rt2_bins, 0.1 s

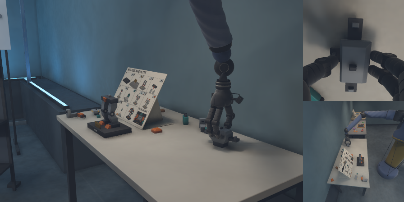R 606 -903 64, 0 0 -100, -79 61 0, 57, tips 0 -40 177, 15 39 178, -15 39 178. Base. Camera -554 -810 437, 96 16 -21, 17 -99 0

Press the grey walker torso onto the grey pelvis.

0 128 128 128 128 128 128 176 128 130 128 128 127 128 128 127 128 128 128 128
